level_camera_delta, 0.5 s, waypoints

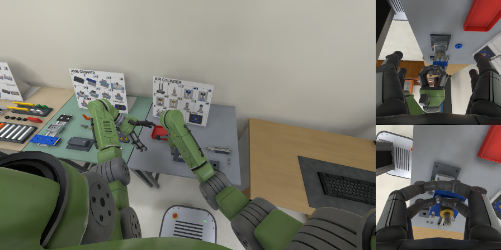R -62 683 338, 0 100 0, -12 0 99, 0, tips 18 -6 129, 18 4 129, -18 11 131, -18 -13 131. L -216 630 378, 64 76 -10, 15 0 99, 126, tips 18 74 147, 18 -74 147, -18 -74 147, -18 74 147. Base. Camera 831, 0 81 59, 100 0 0

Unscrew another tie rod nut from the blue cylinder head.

R503500491501441500500t500517486i500473476m500469473r500532474 L500500500 B500500500
